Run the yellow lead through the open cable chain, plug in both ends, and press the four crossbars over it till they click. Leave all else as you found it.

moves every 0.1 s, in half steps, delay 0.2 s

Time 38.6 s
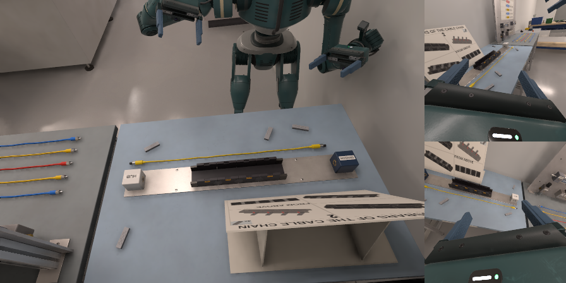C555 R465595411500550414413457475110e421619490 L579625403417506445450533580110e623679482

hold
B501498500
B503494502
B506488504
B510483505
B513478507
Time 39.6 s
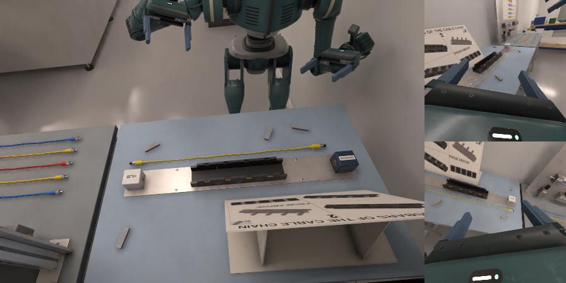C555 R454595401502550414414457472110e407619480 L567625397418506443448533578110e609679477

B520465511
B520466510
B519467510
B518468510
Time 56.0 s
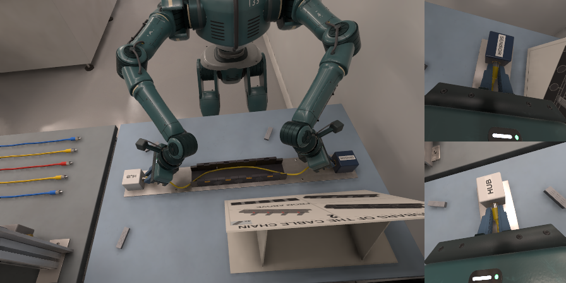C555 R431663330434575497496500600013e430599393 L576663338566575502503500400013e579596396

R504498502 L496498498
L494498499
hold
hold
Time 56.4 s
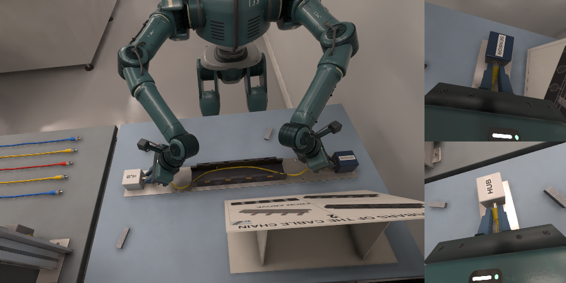C555 R431663330432573497496500600013e431600393 L576663338568573503504501400013e578597396

R504498502500500500521 L494498501500502500521
hold
hold
hold
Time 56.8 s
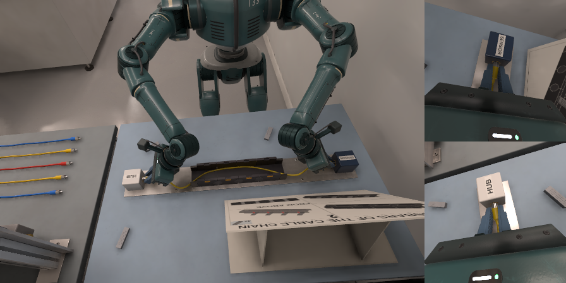C555 R431663330432573497496500600021e431600393 L576663338568573503503501400019e577597396

hold
hold
R502494500500498500506 L498492498500500500506
R508480499500496500500 L492476499500502500500
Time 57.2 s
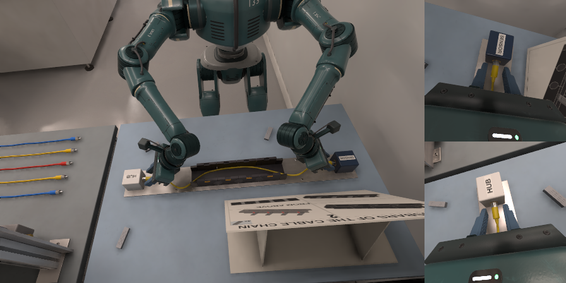C555 R431663330432573497496500600034e431600393 L576662338568573502503500400034e577597396

R513462509500492500500 L481460512500506502500
R519448526500484500500 L467448533500512502500
R515454551500476502500 L464458560500516502500e536442517
R501482574500470502500 L466484584500518504500
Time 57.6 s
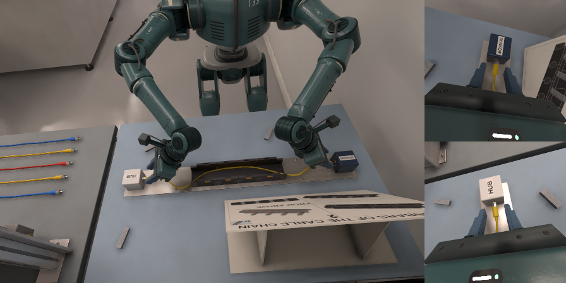C555 R434655333432573492489500599040e427594394 L571655341568574499498501400040e580591397

R491504591500468502500e416476545 L469506597500518504500
R490512598500470502503e424480546 L470512603500518504503
R489514596500472500500e434488545 L470514603500518502500
R491516591502472500500 L472514601502518502500
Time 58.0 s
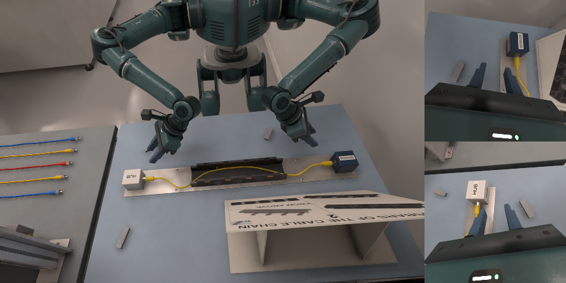C555 R434654351435572476466501594043e411588403 L565654361565575489484500401043e589582401

R491514575502476502500 L476512583502516504500
R495510551500484502500 L484508558502510502500
R497506528500492500500 L491506533502504502500
R497502512502496500500 L497504514
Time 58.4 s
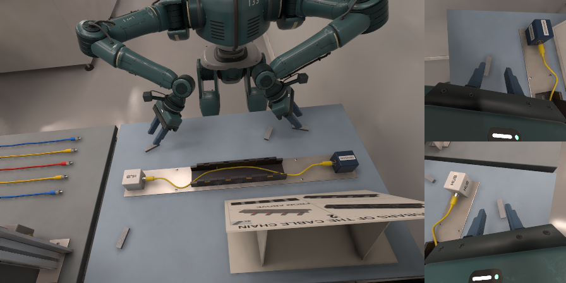C555 R433656367440572465450501587043e401588411 L560656378562576482472500404043e592581403

hold
L500502502500500500500
hold
hold
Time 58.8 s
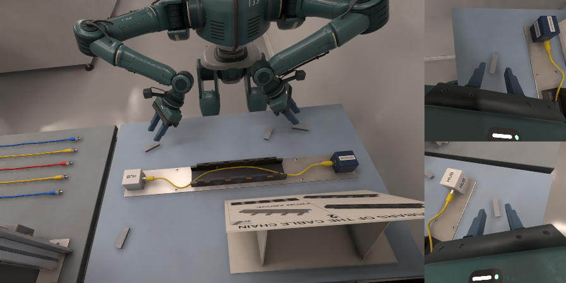C555 R432656368441572464448500586043e400588412 L559656380561577482472500404043e592581403

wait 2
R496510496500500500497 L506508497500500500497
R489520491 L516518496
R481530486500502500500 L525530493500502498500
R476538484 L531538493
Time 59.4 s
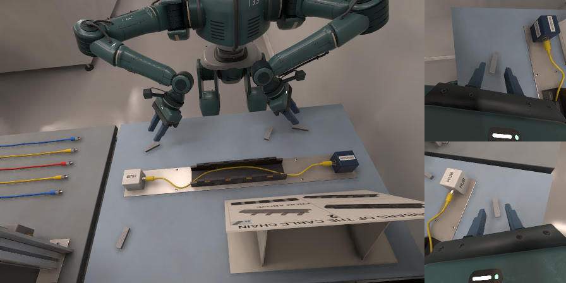C555 R432658368440572464448500586040e399589412 L560657380561577482472500404040e593582403

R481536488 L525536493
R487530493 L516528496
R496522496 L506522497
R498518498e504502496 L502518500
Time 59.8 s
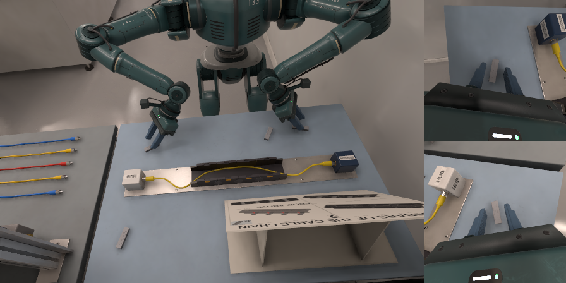C555 R427665365440572465449500586040e398593412 L566665379562576481471500404040e596586403

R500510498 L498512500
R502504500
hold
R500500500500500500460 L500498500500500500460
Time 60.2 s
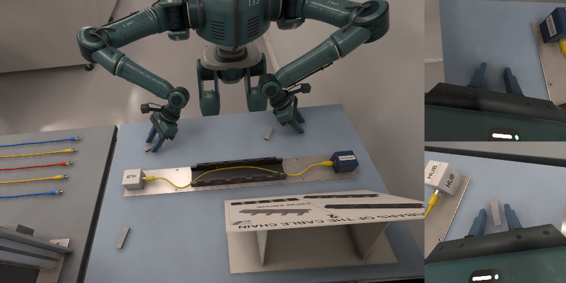C555 R427668364440572465449500586040e399593411 L566668379562576481471500404040e596588402

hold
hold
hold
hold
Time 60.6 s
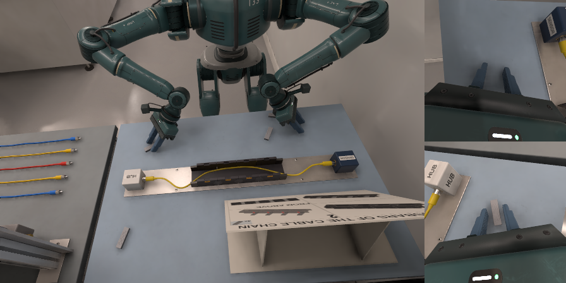C555 R427668364440572465449500586024e399594411 L566668379562576481471500404026e596587402

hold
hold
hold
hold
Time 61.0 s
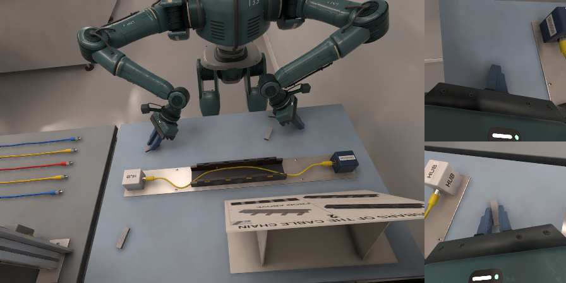C555 R427668364440572465449500586015e399594411 L566668379562576481471500404000e596587402

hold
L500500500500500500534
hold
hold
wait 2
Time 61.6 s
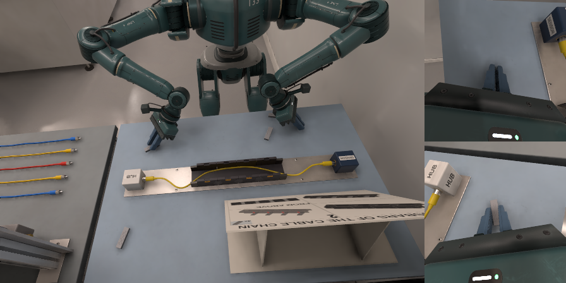C555 R427668364440572465449500586015e399594411 L566668379562576481471500404014e596587402

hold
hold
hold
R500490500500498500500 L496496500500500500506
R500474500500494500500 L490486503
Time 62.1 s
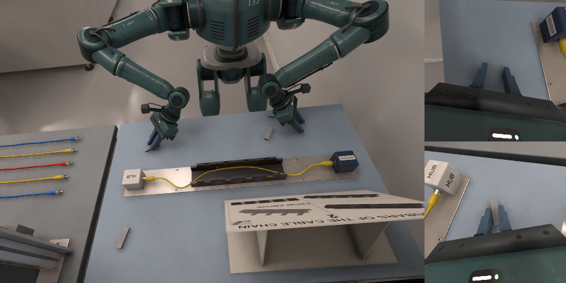C555 R427668364440572465449500586015e399594411 L566668379562576481471500404034e596587402

R509460493500488498500 L482470506
R526448483502478498500 L475452511e488470503
R543452472502468500500 L475450509e484468504
R559466462500464500500 L482462506
